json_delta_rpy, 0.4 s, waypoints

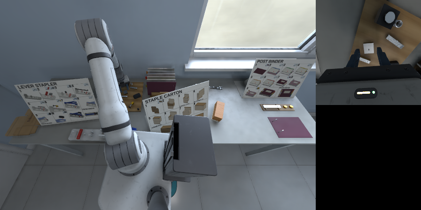R 253 -507 49, 0 0 -100, -86 -52 0, 46. Base. Head -85 58. Camera -70 81 793, 5 -53 -85, -100 -9 0

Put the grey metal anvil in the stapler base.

{"arm": {"position": {"x": -3.3, "y": -0.3, "z": -24.8}, "grip": 0.48}, "base": {"forward": 0.1, "left": 0.0, "turn_left": 0.0}}
